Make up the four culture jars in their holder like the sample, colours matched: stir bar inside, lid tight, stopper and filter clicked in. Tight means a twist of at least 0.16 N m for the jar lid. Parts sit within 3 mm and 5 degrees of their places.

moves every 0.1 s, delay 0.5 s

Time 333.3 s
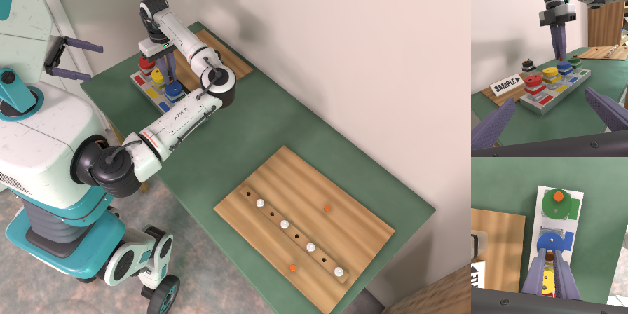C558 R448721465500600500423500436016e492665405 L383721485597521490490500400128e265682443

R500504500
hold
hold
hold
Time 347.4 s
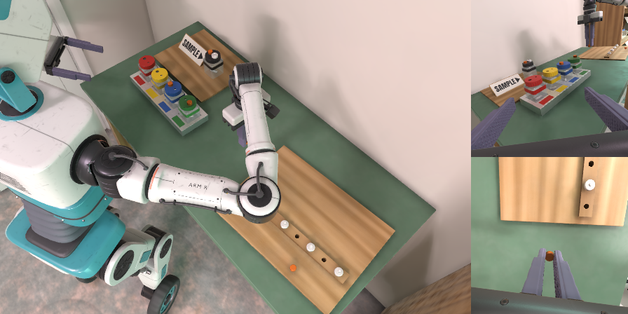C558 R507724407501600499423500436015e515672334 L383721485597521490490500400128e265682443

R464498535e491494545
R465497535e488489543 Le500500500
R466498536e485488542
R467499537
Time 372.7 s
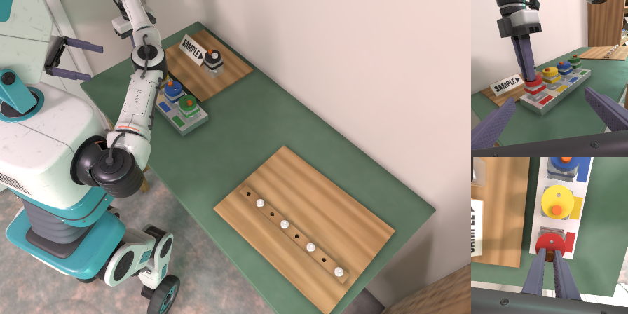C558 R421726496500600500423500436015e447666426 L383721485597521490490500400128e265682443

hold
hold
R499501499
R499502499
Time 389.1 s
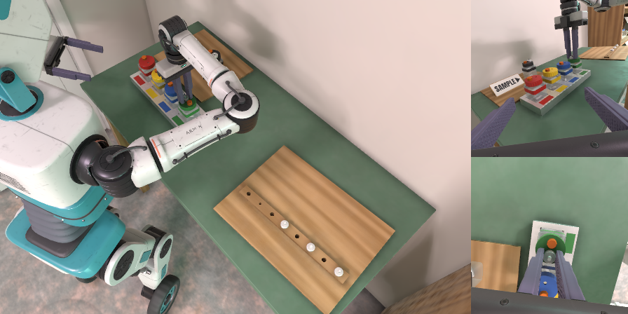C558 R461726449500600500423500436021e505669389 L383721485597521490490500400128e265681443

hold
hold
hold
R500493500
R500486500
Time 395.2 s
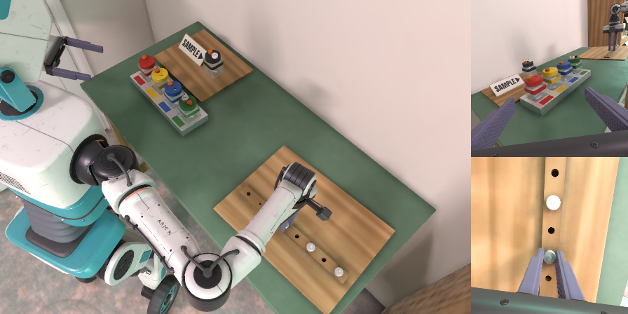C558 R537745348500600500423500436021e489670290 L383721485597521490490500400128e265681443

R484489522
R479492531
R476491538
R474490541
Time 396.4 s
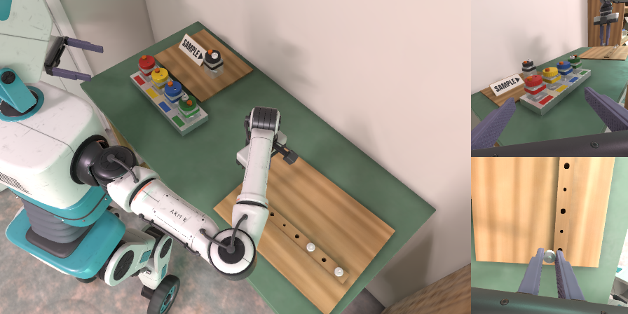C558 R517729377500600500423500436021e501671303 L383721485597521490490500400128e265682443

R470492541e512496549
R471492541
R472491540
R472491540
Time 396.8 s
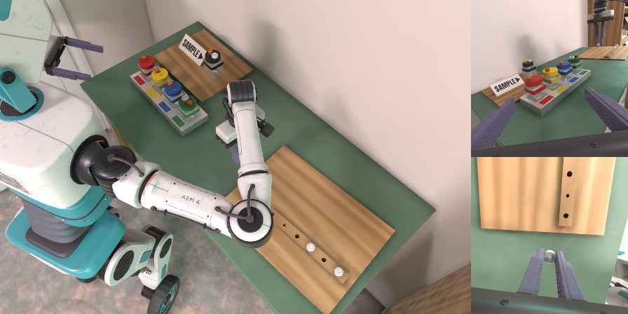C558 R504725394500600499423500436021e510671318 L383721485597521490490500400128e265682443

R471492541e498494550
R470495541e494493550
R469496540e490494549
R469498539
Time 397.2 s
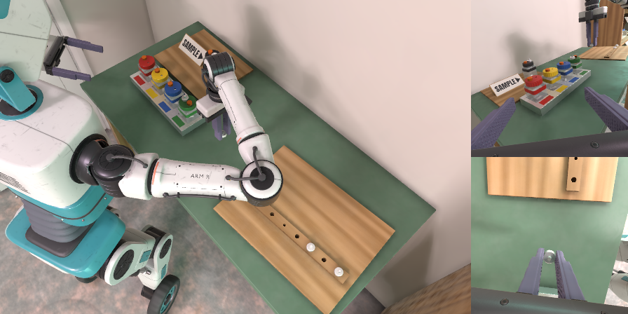C558 R491721412500600499423500436021e516669340 L383721485597521490490500400128e265681443

R470498539
R470499539
R470500537
R471501534
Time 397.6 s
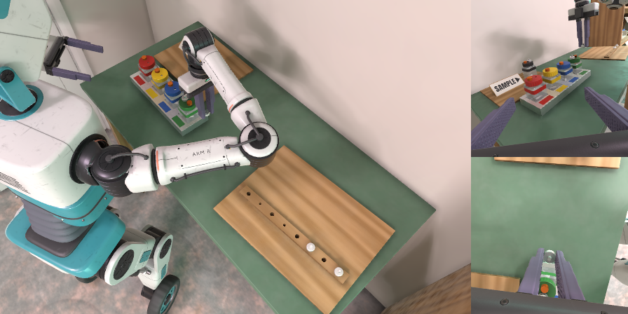C558 R476718432500600499423499436021e513667369 L383721485597521490490500400128e265681443

R473500530
R478501524
R484503517
R491507510
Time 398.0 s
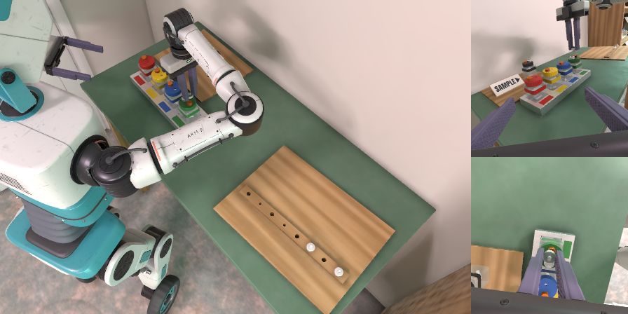C558 R463718448500600499423499436021e505665389 L383721485597521490490500400128e265682443

R496510504
R499508501
R500505500
R500503499
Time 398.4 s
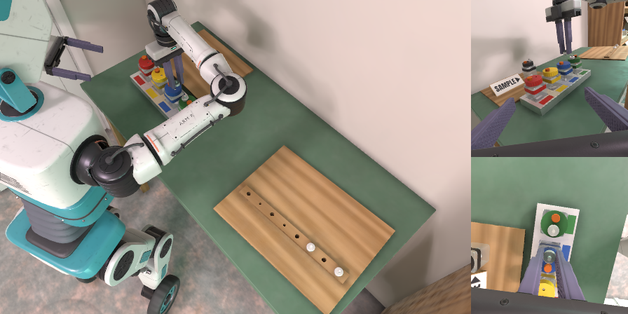C558 R453718459500600499423500436021e496665400 L383721485597521490490500400128e265682443

R500503499
hold
R499502500
R499503500
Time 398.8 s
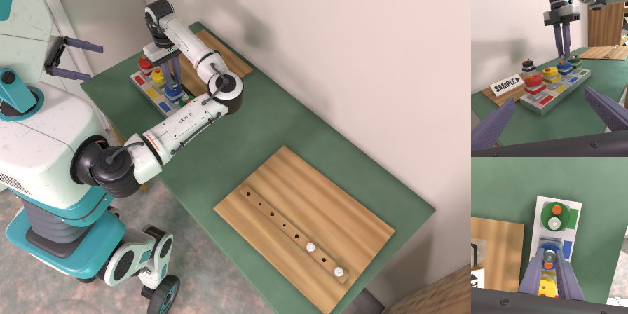C558 R452722460500600500423500436021e496667401 L383721485597521490490500400128e265682443

R500503500
hold
hold
hold
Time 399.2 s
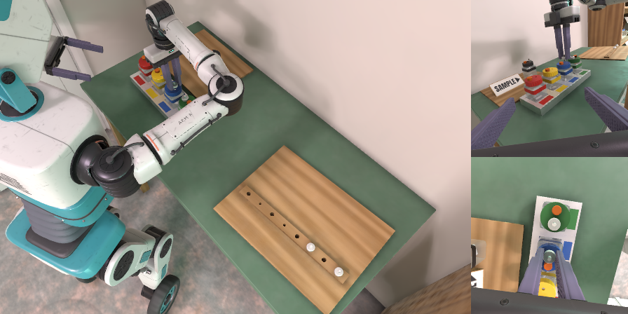C558 R452722460500600500423500436021e496667400 L383721485597521490490500400128e265682443

R500501499
hold
hold
R500501500
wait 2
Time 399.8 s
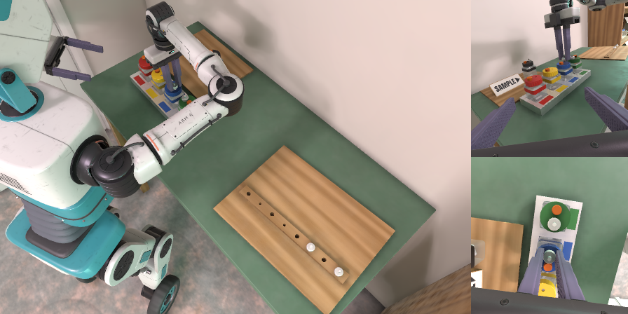C558 R451723460500600500423500436021e496667400 L383721485597521490490500400128e265682443

hold
R501501500
R501502501
R501503501
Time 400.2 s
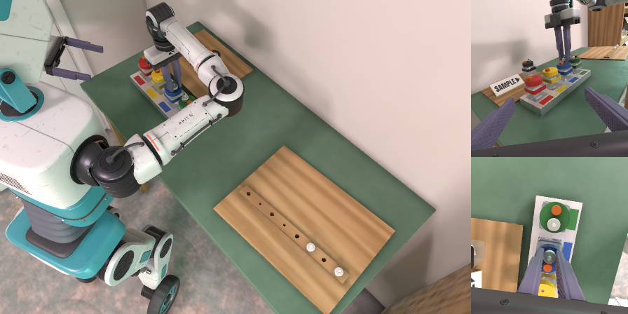C558 R451724460500600500423500436021e496668400 L383721485597521490490500400128e265682443

R500503500
hold
hold
R500501500
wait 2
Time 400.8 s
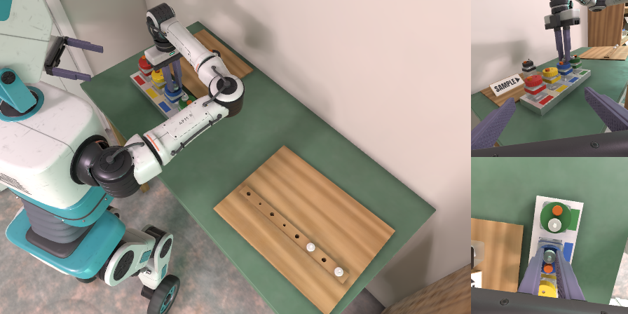C558 R452725460500600500423500436021e496668400 L383721485597521490490500400128e265682443

hold
R500501500
R500503500
R500503500
R500503500
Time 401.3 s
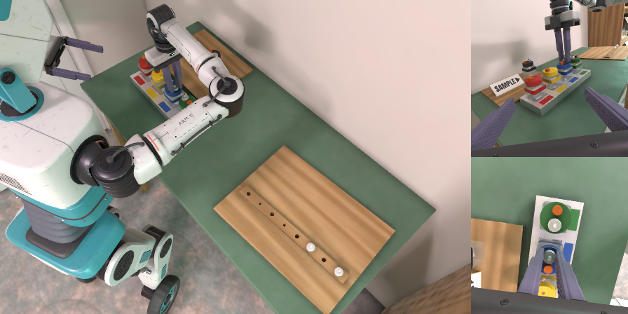C558 R452725460500600500423500436021e496668400 L383721485597521490490500400128e265682443

R500503500
R500504500
R500505500
R500506500
hold
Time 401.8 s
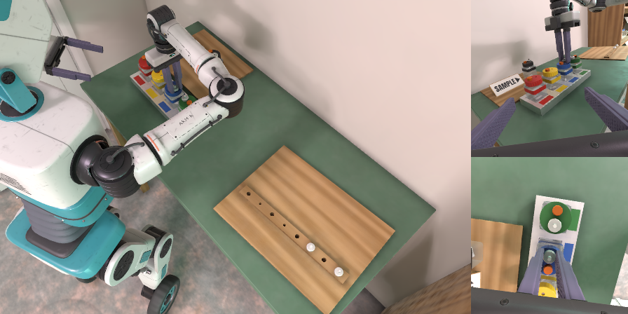C558 R452726460500600500423500436021e496669400 L383721485597521490490500400128e265682443

hold
R500505500
R500503500
R500501500
R501499500
R500497500
R500496499
hold
R500498500
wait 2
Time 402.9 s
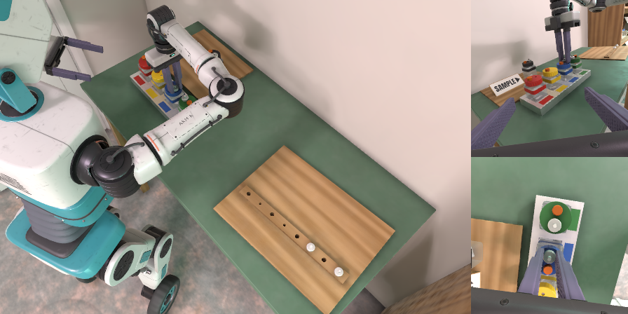C558 R452726460500600500423500436021e496669400 L383721485597521490490500400128e265682443

R500500500
R500501500
R500503500
R500504500
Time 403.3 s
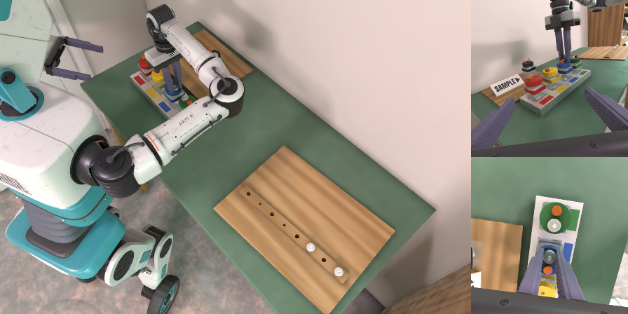C558 R452725460500600500423500436021e497668400 L383721485597521490490500400128e265682443

R500503500
R500502500500500500514
R500502499500500500510
hold
hold
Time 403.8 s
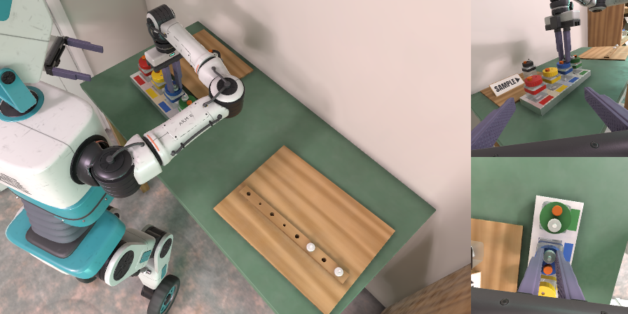C558 R452726460500600500423500436021e496669400 L383721485597521490490500400128e265682443

R500501500
hold
hold
hold
R500493501
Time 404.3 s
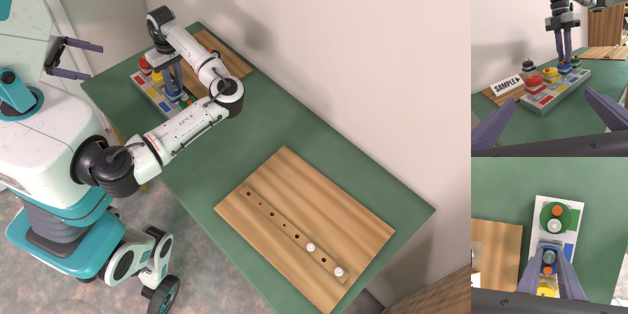C558 R452726460500600500424500436033e497669400 L383721485597521490490500400128e265682443

R500485501
R501480499
R503482495
R509488488
R517495481500500500504
R525499472
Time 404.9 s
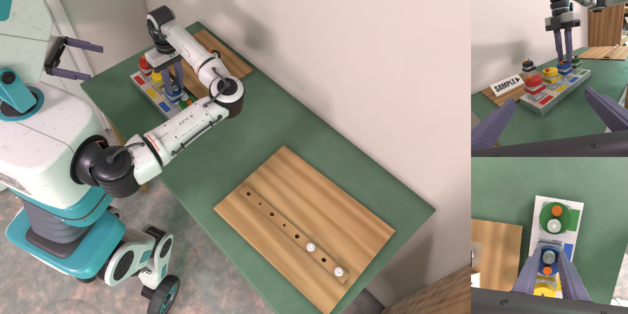C558 R452725460500600500423500436031e496668400 L383721485597521490490500400128e265682443

R530500464
R531499461e524500457
R531499460
R532501460
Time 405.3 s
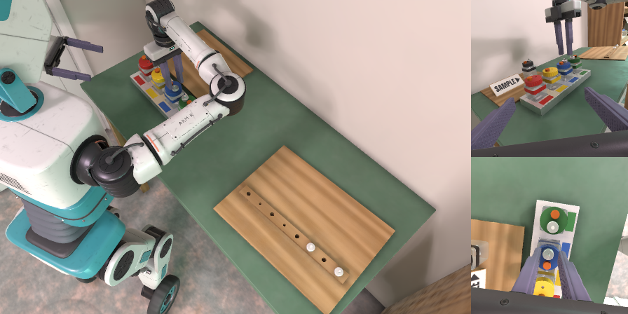C558 R453718457500600500424500436031e498665398 L383721485597521490490500400128e265682443

R532504460
R532505461
R532507461
R532508460
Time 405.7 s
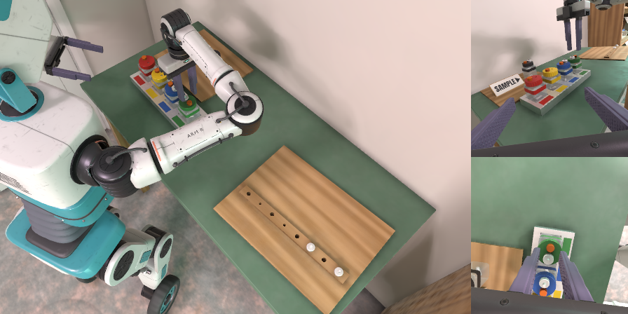C558 R466718443500600501423500436035e508666382 L383721485597521490490500400128e265681443

R532507459
R531506460
R531506462
R531506460
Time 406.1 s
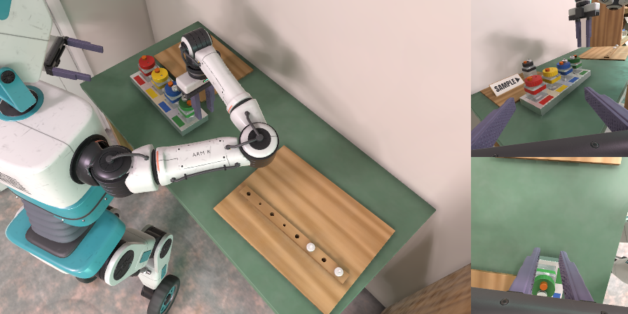C558 R480719426500600501424500436035e515668361 L383721485597521490490500400128e265681443

R531505457
R531506458
R532507460
R533507460e481502465
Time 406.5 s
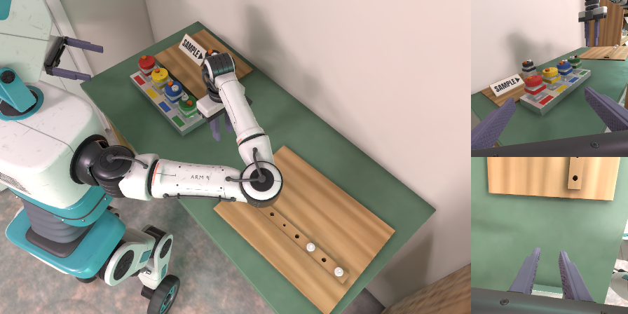C558 R496722406500600501424500436035e514670332 L383721485597521490490500400128e265681443

R533506459499501499504e481504469
R532506458
R530506458
R530506459
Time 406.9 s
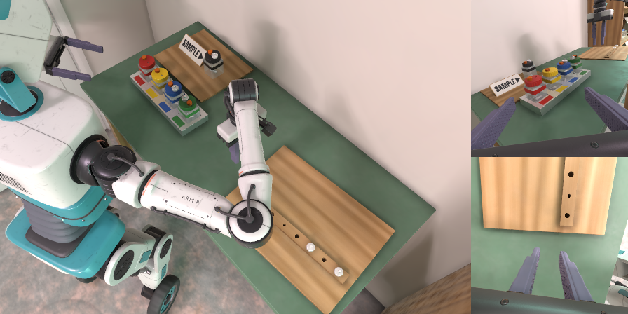C558 R508725390500600501424500436035e509670316 L383721485597521490490500400128e265681443

R530505459e485501483
R531505459e487502486
R532505459500500500500e490501490
R531507459e492500492
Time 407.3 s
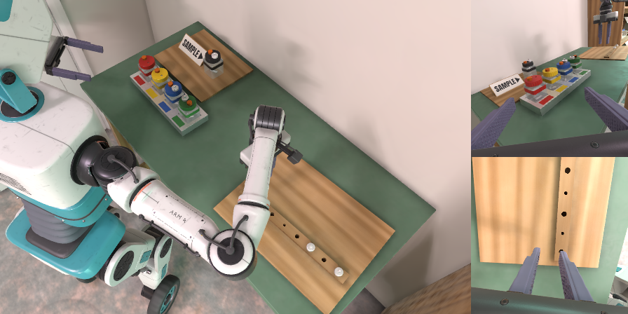C558 R522727372500600500423500436035e500671301 L383721485597521490490500400128e265682443

R529508461500500499503e494500494
R526508464e496500497
R523509469499500499500
R517514479
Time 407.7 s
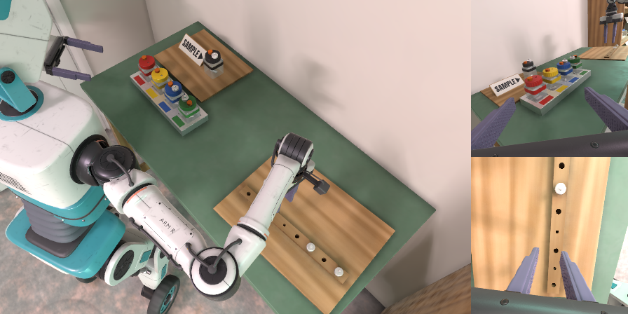C558 R535730354500600500423500436039e493671293 L383721485597521490490500400128e265681443

R510518488499500499503
R505517494500500499496
R502514498
R500510500500500500500
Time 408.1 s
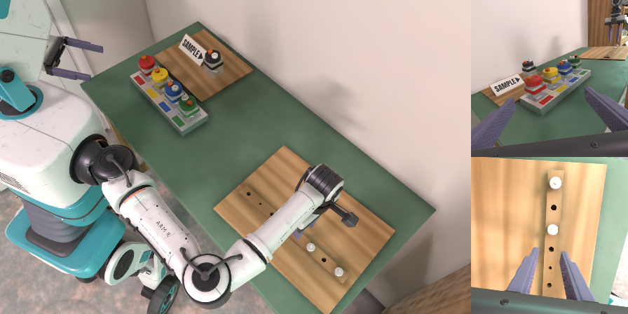C558 R548733337499600501423500436039e490671290 L383721485597521490490500400128e265681443

R500506501
R501505501
R500505501
R500505500
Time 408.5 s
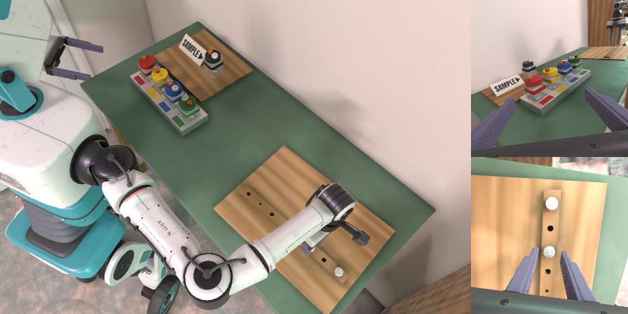C558 R553740331500600500423500436038e490671291 L383721485597521490490500400128e265681443

R500504500
R500503500
hold
hold
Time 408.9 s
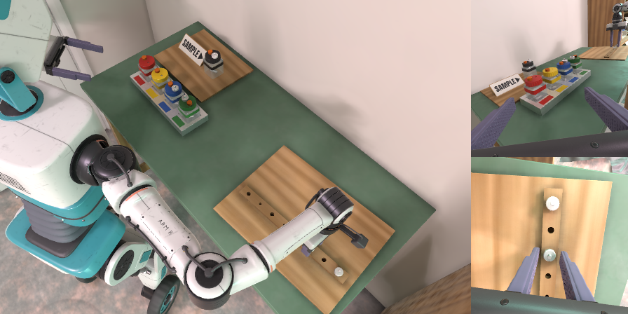C558 R554743331500600500423500436038e490671291 L383721485597521490490500400128e265681443

hold
R500500501
R499500501500500500492
hold
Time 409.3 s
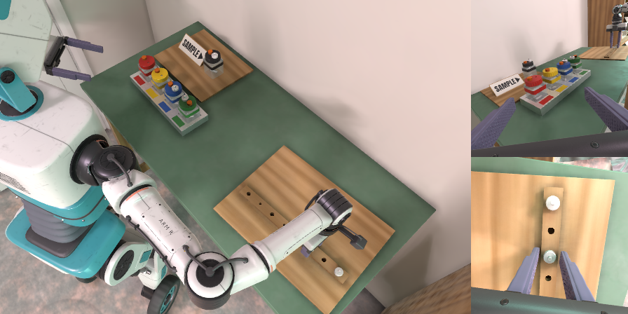C558 R554745331500600500423500436038e490671291 L383721485597521490490500400128e265681443

hold
hold
hold
R500500500500500500492
R500500500500500500492
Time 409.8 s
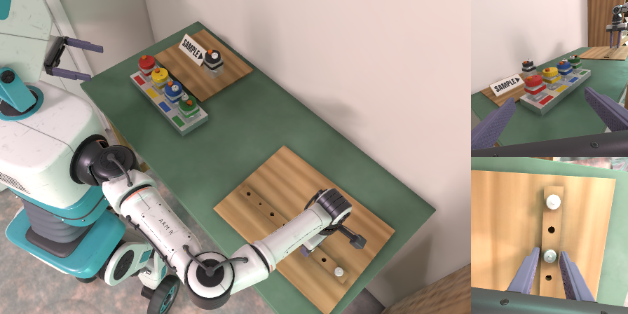C558 R553745331500600500423500436038e490671291 L383721485597521490490500400128e265681443

R500500500500500500492
R500500500500500500492
hold
R500500500500500500492
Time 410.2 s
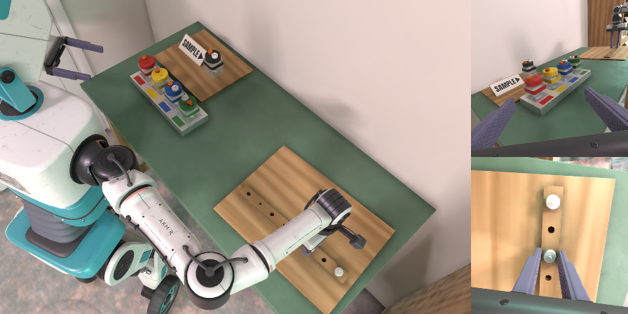C558 R553745331500600500423500436027e490671291 L383721485597521490490500400128e265681443

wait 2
R500493500
R500485500e500502500
R498479502e499502499
R495478506
R490481515
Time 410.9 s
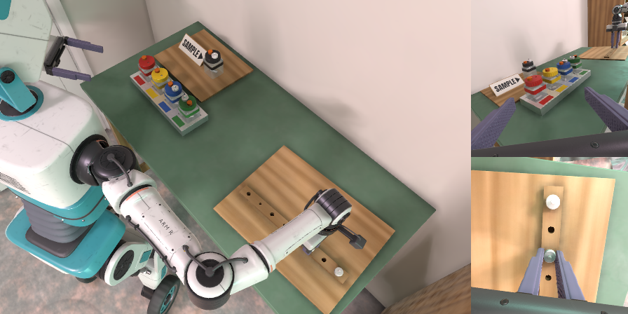C558 R553745331500600500423500436021e490671291 L383721485597521490490500400128e265681443

R484487523
R477491531
R472493536e504502503
R469493539e506503506
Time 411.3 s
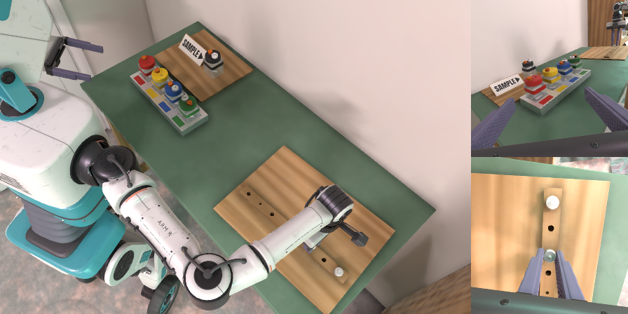C558 R553740332500600500423500436021e490671291 L383721485597521490490500400128e265682443

R470493540e509501508
R470493541e512500512
R469492542e515500516
R469493541e517501519
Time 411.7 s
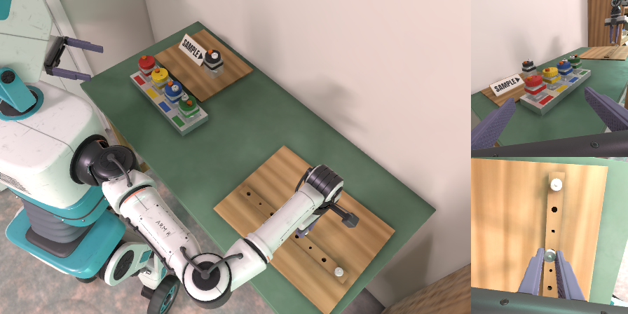C558 R546733341500600500423500436021e490670291 L383721485597521490490500400128e265681443

R469493540
R470493540
R470494539
R471494540
